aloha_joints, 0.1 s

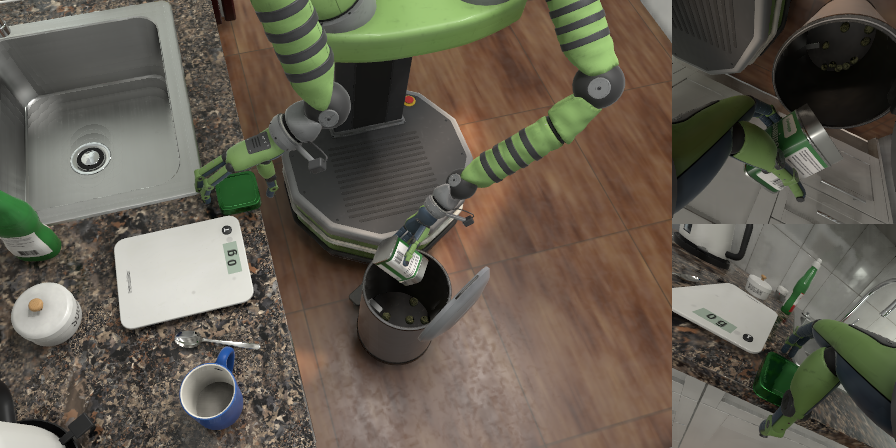R joints 8 30 -1 132 86 -73 -18, 457 -459 917, 0 -31 -95, 0 -95 31, 105, tips 15 -20 143, 23 101 144, 6 101 144. L joints 32 114 23 85 -38 -13 146, 479 -111 488, 65 -73 -21, 54 24 81, 81, tips 15 8 144, 23 -88 144, 6 -88 145. Torso joints 506. Camera 1052 -443 1837, -46 13 -88, 26 97 1
[0.565, 1.983, 0.396, 1.478, -0.656, -0.229, 2.540, 0.69, 0.015, 0.008, 0.144, 0.023, -0.088, 0.144, 0.006, -0.088, 0.145, 0.142, 0.532, -0.019, 2.304, 1.502, -1.269, -0.315, 0.89, 0.015, -0.020, 0.143, 0.023, 0.101, 0.144, 0.006, 0.101, 0.144, 0.506]

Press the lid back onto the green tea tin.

[0.564, 1.961, 0.351, 1.509, -0.754, -0.265, 2.443, 0.56, 0.016, -0.013, 0.148, 0.022, -0.068, 0.142, 0.005, -0.078, 0.144, 0.146, 0.551, -0.024, 2.302, 1.488, -1.265, -0.294, 0.85, 0.015, -0.016, 0.143, 0.023, 0.098, 0.144, 0.006, 0.098, 0.144, 0.506]
